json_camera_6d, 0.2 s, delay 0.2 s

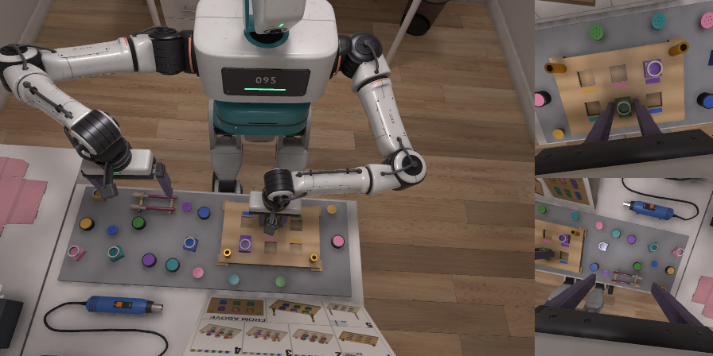R -305 34 823, -5 43 90, -100 -1 -5, 128. L 13 127 993, -5 43 90, -100 -6 -2, 45. Base. Camera 989, 5 -43 -90
{"right": {"position": [-0.305, 0.034, 0.823], "rotation": [0.016, 0.901, -0.433, -0.999, -0.006, -0.049], "gripper": 0.128}, "left": {"position": [0.013, 0.127, 0.993], "rotation": [-0.046, 0.899, -0.435, -0.998, -0.063, -0.023], "gripper": 0.045}, "base": [0.000, 0.000, 0.000]}

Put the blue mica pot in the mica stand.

{"right": {"position": [-0.287, 0.056, 0.836], "rotation": [-0.051, 0.898, -0.436, -0.998, -0.066, -0.020], "gripper": 0.091}, "left": {"position": [0.015, 0.116, 0.970], "rotation": [-0.046, 0.900, -0.433, -0.998, -0.063, -0.025], "gripper": 0.044}, "base": [0.000, 0.000, 0.000]}
